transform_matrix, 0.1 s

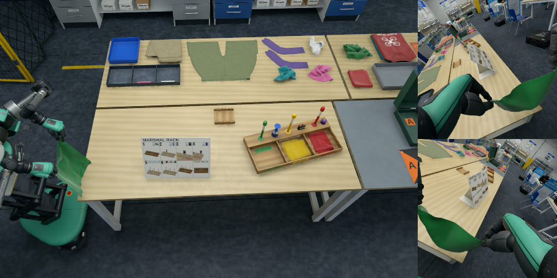R 421 -122 374, 0 17 -99, 100 1 0, 0, tips 13 41 126, 16 52 126, 6 45 63, -10 43 56, -22 42 51. L 417 70 374, 0 -24 -97, -100 -1 0, 0, tips 15 -40 125, 16 -53 126, 7 -45 63, -10 -43 56, -22 -42 51. Base. Camera 1185 -814 1725, 3 53 -84, 100 -5 0
right matrix: -0.012 1.000 0.000 0.421 0.985 0.012 0.171 -0.122 0.171 0.002 -0.985 0.374; gripper: 0.000; thumb: 0.013 0.041 0.126; index: 0.016 0.052 0.126; middle: 0.006 0.045 0.063; ring: -0.010 0.043 0.056; little: -0.022 0.042 0.051
left matrix: 0.008 -1.000 0.005 0.417 -0.971 -0.009 -0.240 0.070 0.240 -0.002 -0.971 0.374; gripper: 0.000; thumb: 0.015 -0.040 0.125; index: 0.016 -0.053 0.126; middle: 0.007 -0.045 0.063; ring: -0.010 -0.043 0.056; little: -0.022 -0.042 0.051
base: 0.000 0.000 0.000

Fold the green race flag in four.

right matrix: -0.012 1.000 -0.003 0.424 0.985 0.012 0.170 -0.121 0.170 -0.001 -0.985 0.373; thumb: 0.016 0.056 0.121; index: 0.019 0.039 0.121; middle: 0.006 0.044 0.063; little: -0.021 0.042 0.051
left matrix: 0.009 -1.000 0.002 0.420 -0.970 -0.009 -0.241 0.071 0.241 0.000 -0.970 0.373; thumb: 0.016 -0.052 0.121; index: 0.018 -0.040 0.121; little: -0.021 -0.042 0.051
base: -0.021 -0.009 0.003
